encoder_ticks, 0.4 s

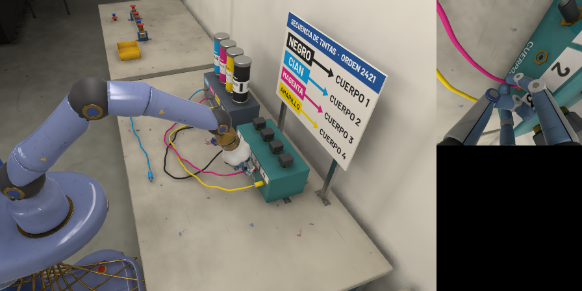R joints 14 41 12 82 -9 35 0, 696 -55 930, 40 0 -92, 92 0 40, 16, tips 0 28 100, 10 -4 145, -8 -4 145. Torso joints 505. Camera 376 -669 1673, 25 69 -68, 94 -33 1
2202,2510,2182,2979,1946,2445,2052,16,0,28,100,10,-4,145,-8,-4,145,505

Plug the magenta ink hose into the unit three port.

2206,2488,2182,3019,1947,2421,2054,12,0,28,100,-6,1,140,8,2,139,505
